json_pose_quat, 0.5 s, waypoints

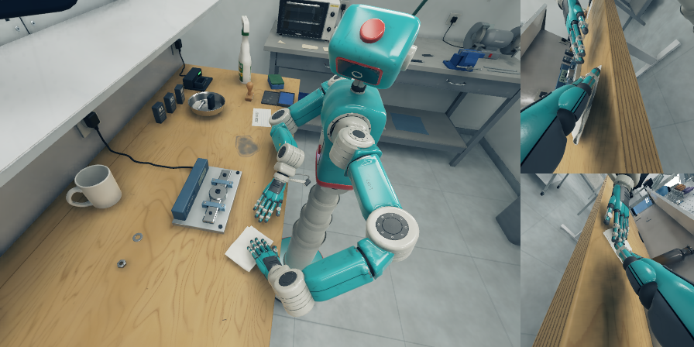R 196 222 973, 7 20 -98, 32 92 21, 20, tips 37 69 49, 18 96 63, 3 101 67, -12 97 63, -27 81 56. L 191 389 962, 22 -5 -97, -43 89 -15, 20, tips 37 -69 49, 17 -95 63, 3 -102 67, -12 -97 63, -26 -81 56. Camera 201 623 1550, 7 -68 -73, -98 -17 6
{"right": {"position": [0.196, 0.222, 0.973], "rotation": [0.017, 0.165, 0.981, 0.105], "gripper": 0.020, "thumb": [0.037, 0.069, 0.049], "index": [0.018, 0.096, 0.063], "middle": [0.003, 0.101, 0.067], "ring": [-0.012, 0.097, 0.063], "little": [-0.027, 0.081, 0.056]}, "left": {"position": [0.191, 0.389, 0.962], "rotation": [0.101, -0.226, 0.967, -0.052], "gripper": 0.020, "thumb": [0.037, -0.069, 0.049], "index": [0.017, -0.095, 0.063], "middle": [0.003, -0.102, 0.067], "ring": [-0.012, -0.097, 0.063], "little": [-0.026, -0.081, 0.056]}}

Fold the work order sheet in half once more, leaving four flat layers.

{"right": {"position": [0.200, 0.232, 0.973], "rotation": [0.013, 0.166, 0.982, 0.089], "thumb": [0.037, 0.069, 0.050], "index": [0.017, 0.096, 0.063], "ring": [-0.012, 0.097, 0.064]}, "left": {"rotation": [0.101, -0.227, 0.967, -0.050], "gripper": 0.017, "thumb": [0.036, -0.069, 0.049], "index": [0.017, -0.093, 0.066], "middle": [0.003, -0.100, 0.068], "ring": [-0.012, -0.098, 0.063]}}
